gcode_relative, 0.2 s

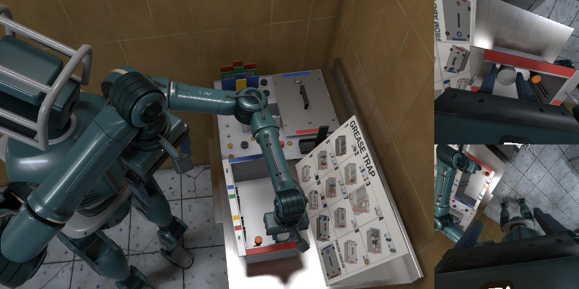R 351 29 562, 0 0 -100, 0 -100 0, 110. L 540 202 130, 0 0 -100, -73 -68 0, 40. Base. Camera 657 -166 1144, -37 42 -83, 82 57 -7

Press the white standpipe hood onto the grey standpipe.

T2 G91 G1 X-1.1 Y0.5 Z-7.7 A0.2 B0.0 C0.0 S0.6
